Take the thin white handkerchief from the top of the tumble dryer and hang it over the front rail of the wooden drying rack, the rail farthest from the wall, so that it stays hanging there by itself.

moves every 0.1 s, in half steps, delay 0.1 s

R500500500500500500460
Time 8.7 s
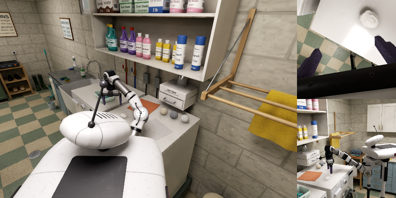C528 R437640486500600500600500502110e493623430

R508502499500508500460
R522506496500518500460
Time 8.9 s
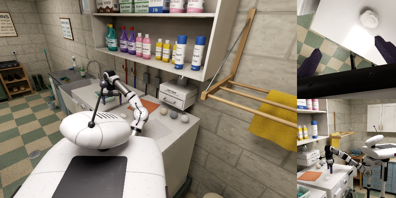C528 R438640486500600500600500499103e494623429

R537508490500532500460
R547512487500546500467
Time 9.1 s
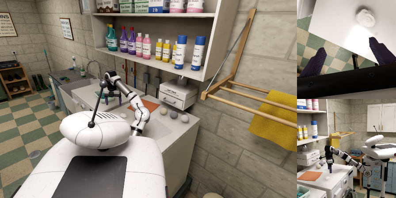C528 R442641485501600500599499488074e497623428

R555514488500554500500
R559514486500558500500
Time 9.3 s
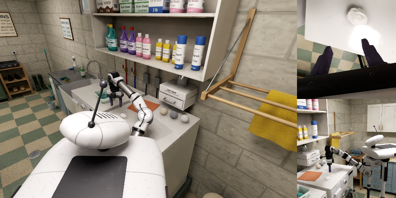C528 R448642484501600500595499468056e503622424

R559514486500562500500
R557514486500562500500
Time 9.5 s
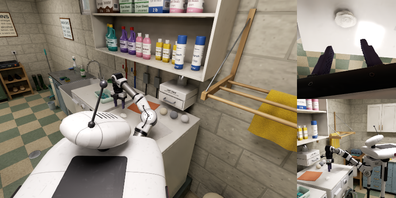C528 R454644482501600500584499447056e508621420

R555516488498562502500e540502467
R555514488498562502500e542518479
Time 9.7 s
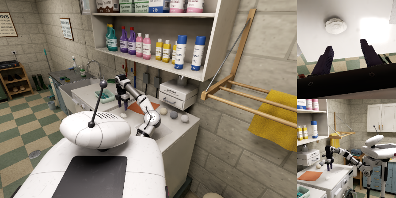C528 R460646481500600500569500428056e512621416

R555514488500562500500e539522481
R555514488500562500500
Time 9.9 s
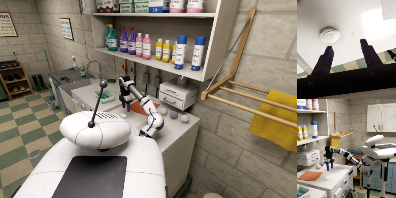C528 R466647480500600500551500414056e517624414

R553514486500562500500
R553512486500562500500e534514474
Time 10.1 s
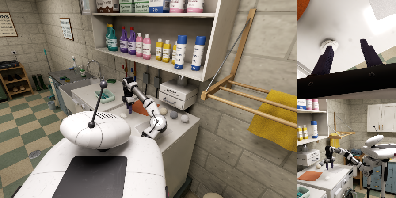C528 R472649478500600500529500404056e520624410

R555514488500562500500e534518476
R557518488498560500500
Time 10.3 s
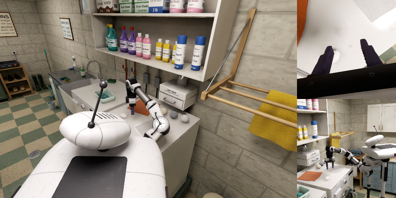C528 R478650477500600500505500400056e524626407

R555518486498558500500
R553518488500556500500
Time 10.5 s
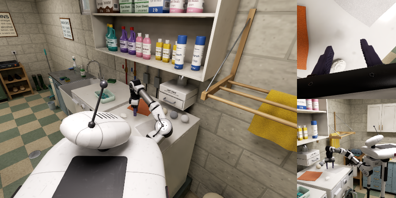C528 R484652475500600500483500401056e527626403

R553524488500556500500e530520474
R553528488500556500500e532526474
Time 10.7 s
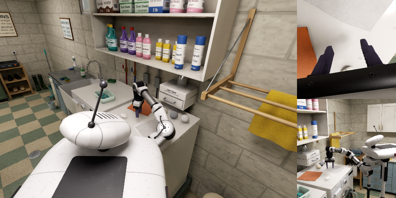C528 R490655474500600500462500407056e530627399

R553534488500556500500
R551538487500556500500e524512466
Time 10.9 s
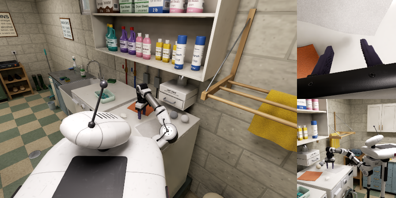C528 R496659472500600500443500418056e533629396

R545540489500550500500e527530482
R537540492500542500500e525532486
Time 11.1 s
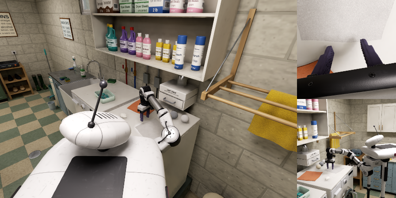C528 R501663471500600500428500431056e536632393

R522530496500528500500
hold
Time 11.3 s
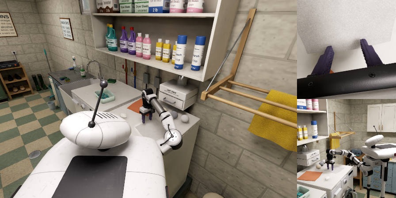C528 R504666471500600500421500438056e538634392

hold
hold
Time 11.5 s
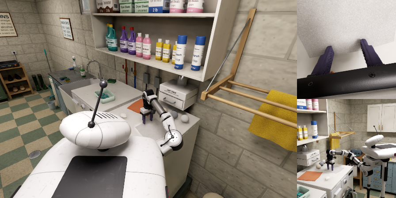C528 R504667471500600500420500440056e538634391

R500500500
R500502500
R498508502
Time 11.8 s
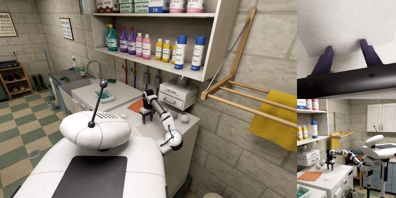C528 R504667470500600500420500440056e538634391

R498514502
R496516502
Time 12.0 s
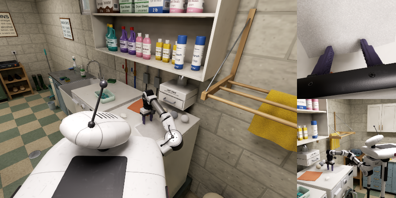C528 R504668471500600500420500440056e538635392

R498514502
R498510502
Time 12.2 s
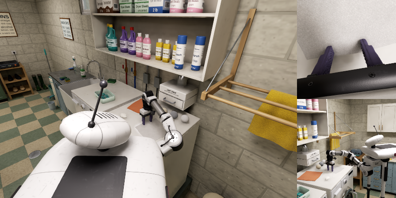C528 R503670471500600500420500440056e539636392

R500508500
R500506500
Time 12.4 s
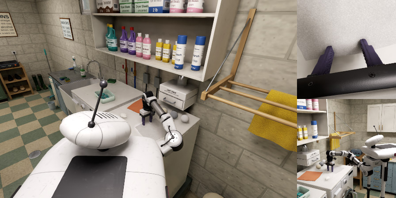C528 R503670471500600500420500440056e539636392

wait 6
R500504500
hold
hold
hold
R500504500500500500490
R500504500500500500490
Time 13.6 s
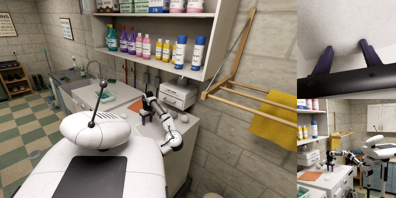C528 R503670471500600500420500440055e539636392

R500504500500500500490
R500504500500500500490
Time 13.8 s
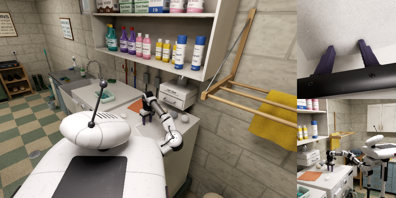C528 R503670471500600500420500440046e539636392

R502502502500500500490
R502502502498500500490
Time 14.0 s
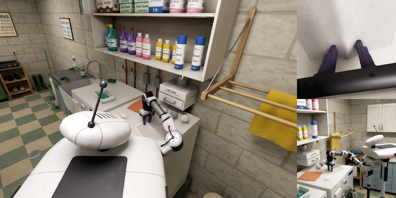C528 R503670471500600500420500440036e539636392

R500504500500500500490
R500504500500500500490
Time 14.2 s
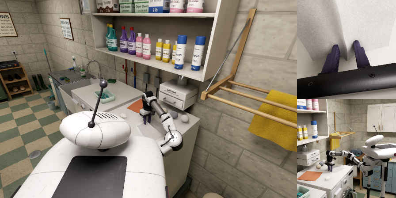C528 R503670471500600500420500440026e539636392

R500502500500500500490
R500502500500500500490
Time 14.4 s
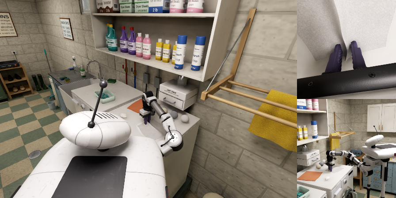C528 R503670471500600500420500440016e539636392

R502502500500500500492
R502502500500500500495
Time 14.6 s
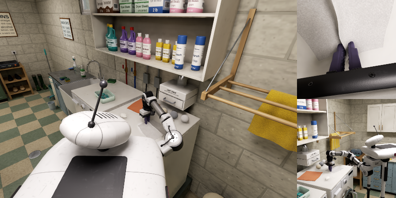C528 R503670471500600500420500440006e539636392

hold
R500504500
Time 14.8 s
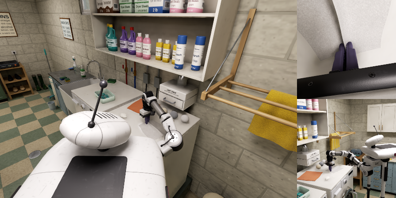C528 R503670471500600500420500440002e539636392

hold
R500502500
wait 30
R500504500
hold
R500502500
hold
hold
hold
R504476496510500507500
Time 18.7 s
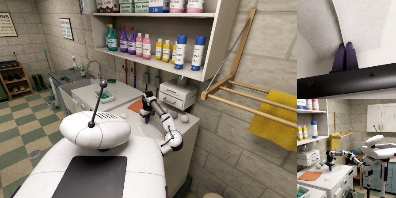C528 R503670471500600500420500440002e539636392

R509450491521500513500
R511430483531500518500
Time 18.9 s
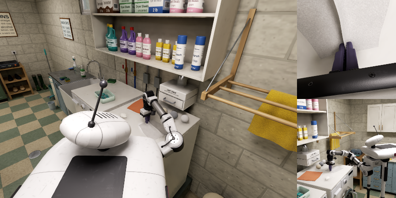C528 R504665470495600508420501440002e540636387

R513420481535500520500
R520418477539500519500
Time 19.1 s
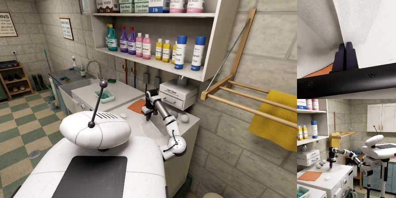C528 R506656468488597521420503440002e543638380

R524422470539500515500
R531428462540498507500
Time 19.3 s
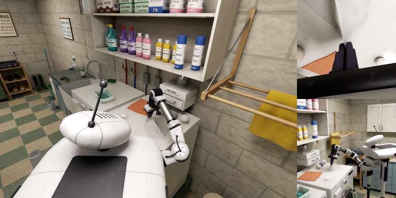C528 R508648465482592535420507441002e546640372

R537436456542498499500
R546446449545500493500
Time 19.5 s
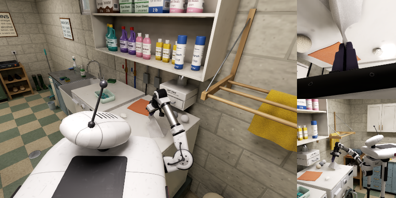C528 R512640460482585550420517442002e548644363

R552452441543500487500
R554462438541502481500
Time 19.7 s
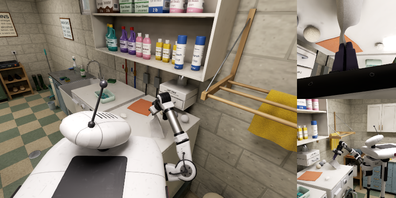C528 R518635454486576563421530446002e549650353

R554470438542502479500
R557474432540502477500
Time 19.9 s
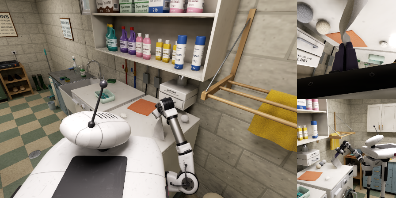C528 R524632447492566575424545453002e549658344

R559478426538502473500
R557480422538502471500
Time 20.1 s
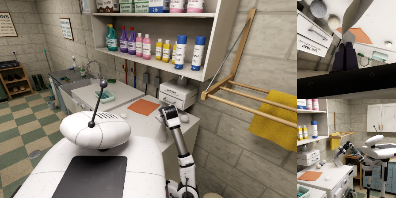C528 R530629438499554584429559461002e549667335

R558482418536502470500e487608461
R560486414534502470500e487624485
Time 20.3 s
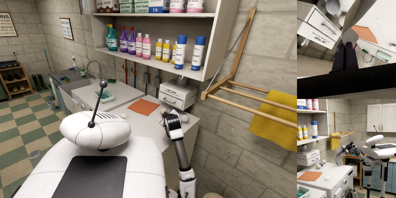C528 R535627432504545589434569469002e548672332

R560490412534500470500e484624505
R560492408534500468500e477616510
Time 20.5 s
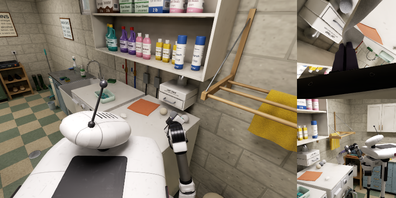C528 R543625419510528595445581482002e545692330

R559494406532502466500e475608520
R559496404532502466500e472596524
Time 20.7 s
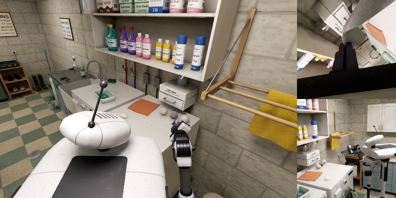C528 R548625411512517598453588490002e544699331

R559498402530502466500e469582516
R557498404528502468500e471564512
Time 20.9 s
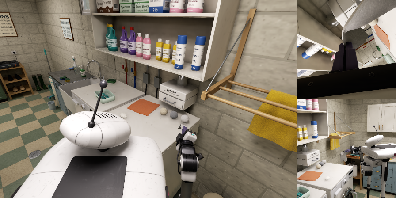C528 R555624401515503599465594502002e540710333

R552498411526502470500e479548519
R541500431522502475500
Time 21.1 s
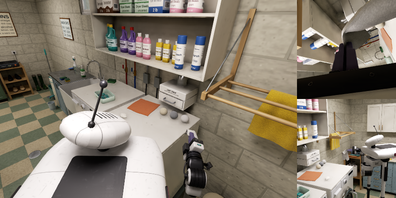C528 R561624390515491598477596512002e537717334

R527500454515500485500
R514500477507500492500
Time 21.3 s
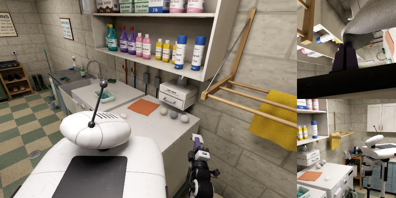C528 R565624383515483597485597520002e535721336

R504500494
hold
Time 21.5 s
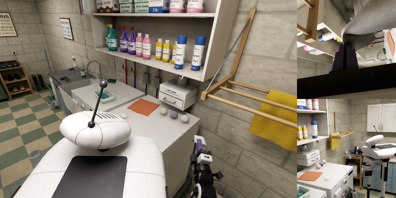C528 R566624381515481597487597521002e535722336

hold
hold
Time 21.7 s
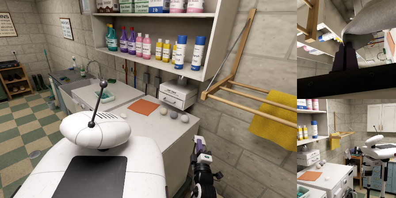C528 R566624381515481597487597521002e535722336

hold
R500500500
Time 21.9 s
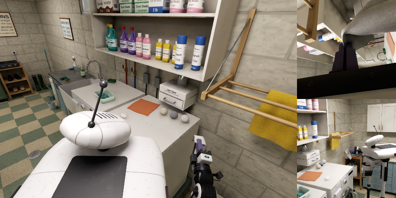C528 R566624381515481597487597521002e535722336

hold
R500494500e500496502
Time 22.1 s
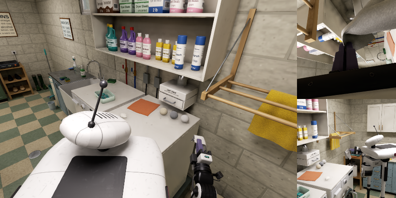C528 R566624381515481597487597521002e535722336

R500482500e500482502
R500466500e500468502
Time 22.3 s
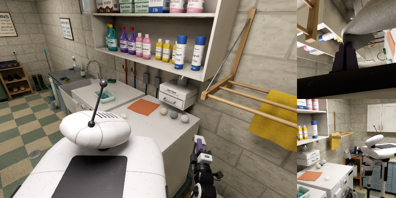C528 R566622381515481597487597521002e535720336

R500454500e502456500
R500446500e504448498
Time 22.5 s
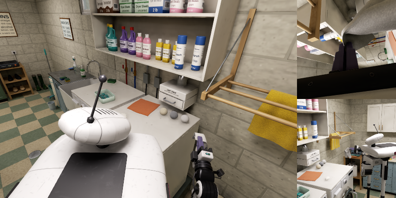C528 R566617381515481597487597521002e535715336

R500448500e502452498
R500454500e500456500
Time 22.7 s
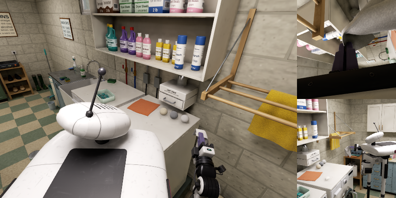C528 R566611381515481597487597521002e535709336

R500458500e500460500
R500462500e498464500
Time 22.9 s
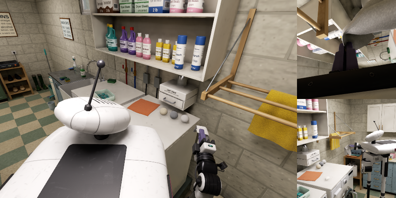C528 R566607381515481597487597521002e536705336

R500462500e498462500
R500460500e498462502
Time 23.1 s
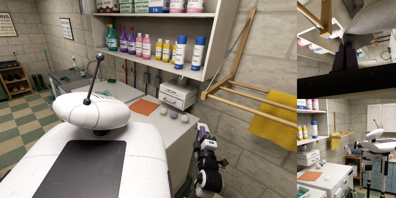C528 R566602381515481597487597521002e535700336

R500464500e496466504
R500478500e494478504
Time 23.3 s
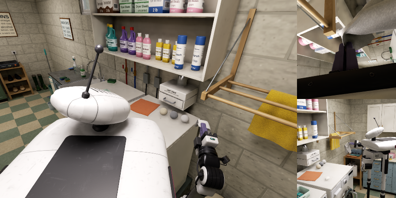C528 R566598381515481597487597521002e535696336

Re496494502
hold
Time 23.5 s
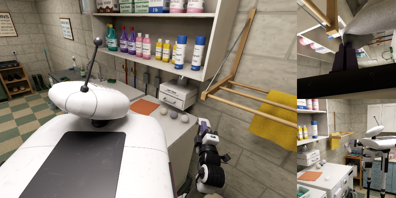C528 R566597381515481597487597521002e534695336

hold
hold
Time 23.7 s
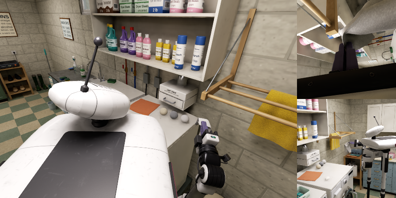C528 R566597381515481597487597521002e535695336

hold
hold
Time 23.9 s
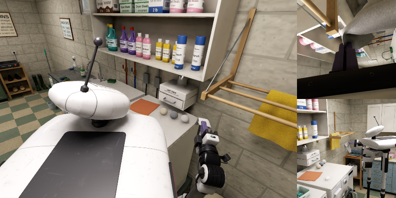C528 R566597381515481597487597521002e535695336

hold
hold
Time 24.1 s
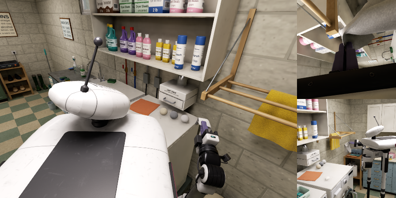C528 R566597381515481597487597521002e535695336

R506476498502500498500
R512450495502500496500
